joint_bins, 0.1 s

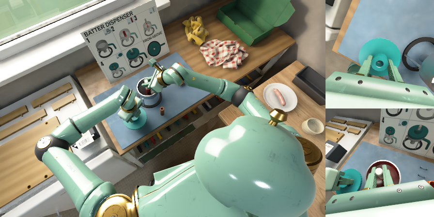R joints 63 15 -61 93 -152 73 -8, 559 68 153, 44 58 -69, 80 -60 0, 17. L joints 84 41 -91 109 -134 102 77, 437 167 81, 0 0 -100, 63 -78 0, 42. Torso joints 350. Base. Camera 106 109 877, 38 -10 -92, -30 -95 -2

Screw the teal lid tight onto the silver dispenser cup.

128 128 128 128 128 128 128 0 130 129 135 130 128 139 155 75 128 128 128 128
